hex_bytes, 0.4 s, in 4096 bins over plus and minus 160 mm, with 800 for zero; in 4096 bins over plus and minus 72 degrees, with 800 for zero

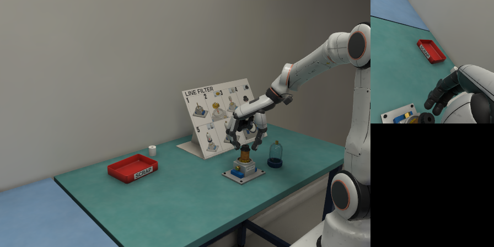R 224 490 1175, -3 100 0, -98 -3 21, 40, tips 21 35 177, 34 97 178, 9 96 178, -14 59 84, -31 57 77. Base. Camera 614, 0 33 94, 100 0 0

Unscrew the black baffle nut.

80A7F58067FD7E3B02B757F68128008008008008007F27F47F980D8438057EA81F800800800
